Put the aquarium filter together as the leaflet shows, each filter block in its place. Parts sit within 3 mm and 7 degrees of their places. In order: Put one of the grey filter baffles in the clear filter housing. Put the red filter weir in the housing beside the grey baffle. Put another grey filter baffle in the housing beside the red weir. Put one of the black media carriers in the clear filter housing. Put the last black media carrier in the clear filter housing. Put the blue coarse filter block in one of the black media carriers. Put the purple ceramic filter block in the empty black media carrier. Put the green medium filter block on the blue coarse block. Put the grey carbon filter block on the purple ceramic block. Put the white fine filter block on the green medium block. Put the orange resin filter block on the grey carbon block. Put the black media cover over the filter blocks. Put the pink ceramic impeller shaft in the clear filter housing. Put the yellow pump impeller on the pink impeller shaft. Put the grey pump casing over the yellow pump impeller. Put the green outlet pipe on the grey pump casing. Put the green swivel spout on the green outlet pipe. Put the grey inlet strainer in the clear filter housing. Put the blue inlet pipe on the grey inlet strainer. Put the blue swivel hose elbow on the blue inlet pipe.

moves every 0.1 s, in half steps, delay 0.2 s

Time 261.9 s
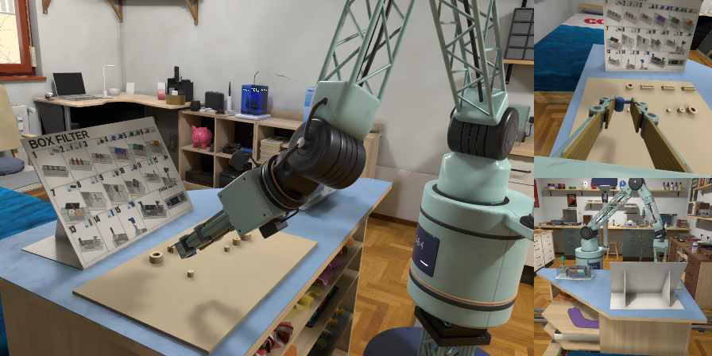C516 R474585431436561546559501581038e566430435

R551506458525516526500
R550510460525516524500
R546516465522514522500
R541520470520512521500
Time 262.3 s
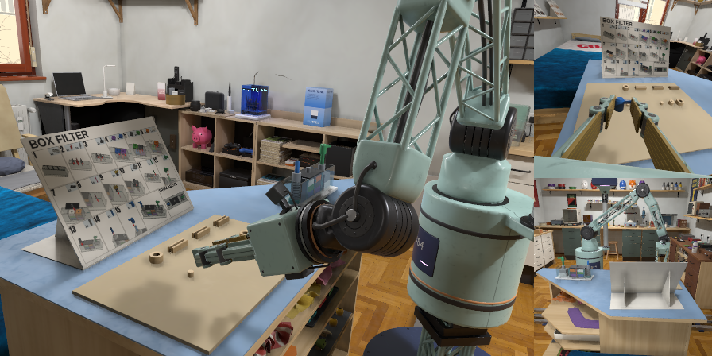C516 R484585422432541560566500575038e572445416

R534524475517510517500
R529530478517510515500
R522536486517510513500
R516544489514508512500
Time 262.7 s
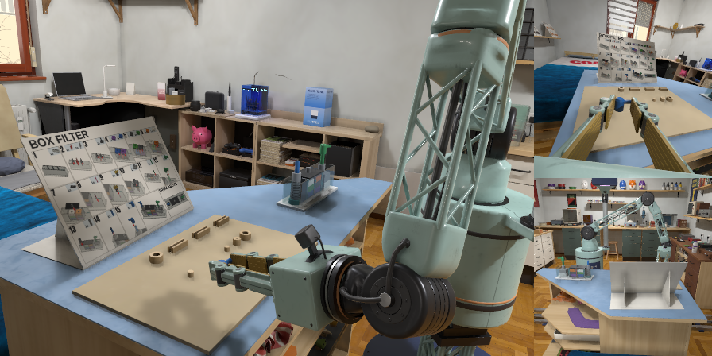C516 R492590416433524570572500569038e575462402

R507546497510504508500
R502546500
R500538502
R500528500
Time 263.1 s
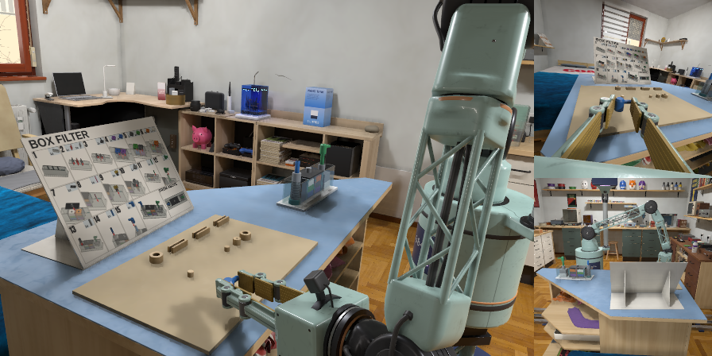C516 R494598415434516574574500567038e573477395

R500514502
hold
hold
hold
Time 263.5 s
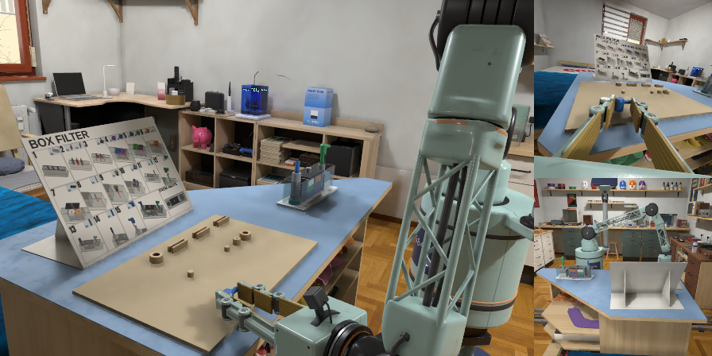C516 R494602415434516573574500567038e573480394

hold
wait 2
R500502500
R500504500
R500506498
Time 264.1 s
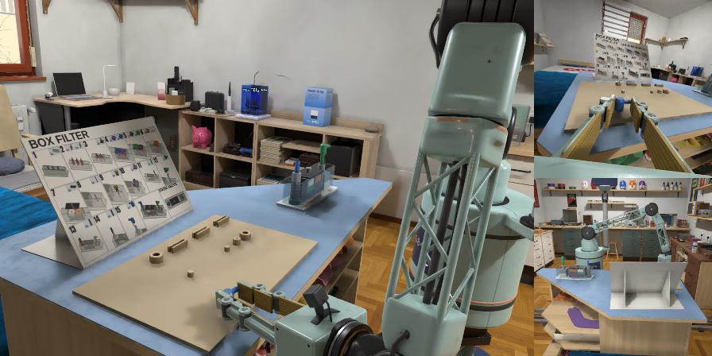C516 R494602415434517573574500567038e573480394

R500506500
R500506500
R500506500
R500506500
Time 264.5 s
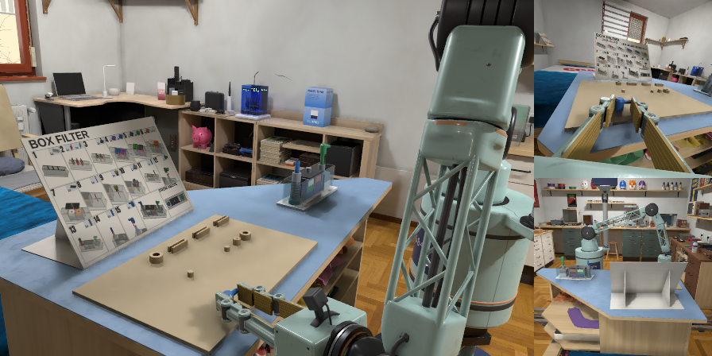C516 R494603415434516573574500567037e573481394

R500506500
R500506500
hold
hold
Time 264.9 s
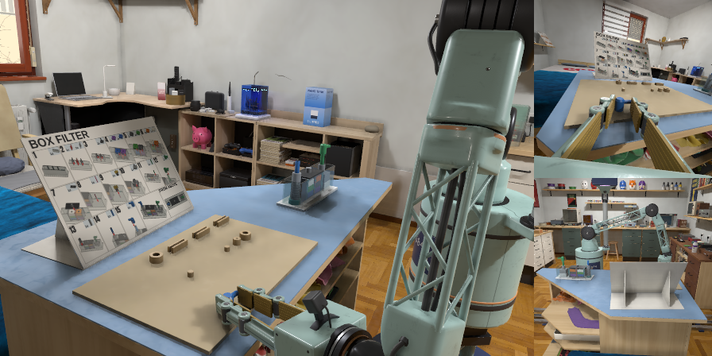C516 R494604415434516573574500567038e572482394

R500500500
hold
hold
hold
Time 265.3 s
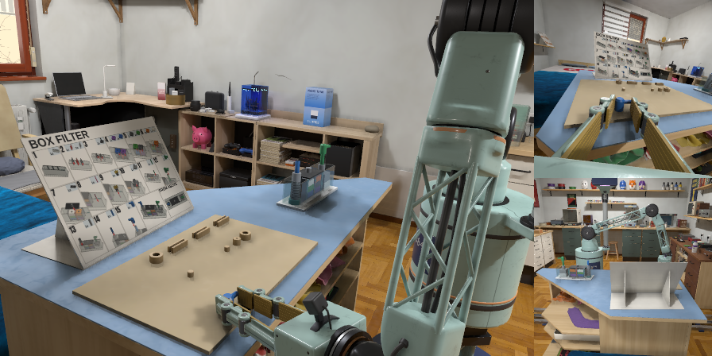C516 R494604415434516573574500567037e572482394

R500500500500500500516
hold
hold
hold
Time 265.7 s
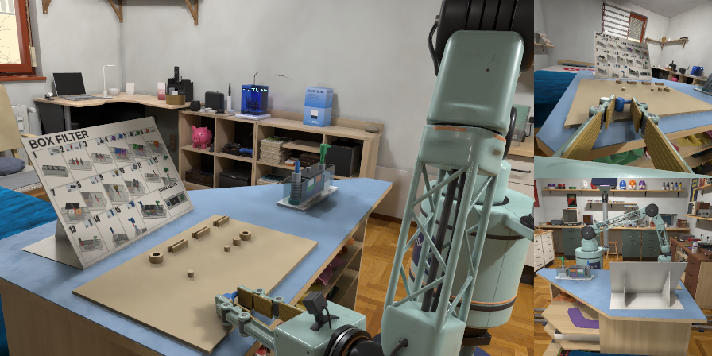C516 R494604415434516573574500567048e572482394

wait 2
R502484498
R503468495
R507452493
R507452493498502498500
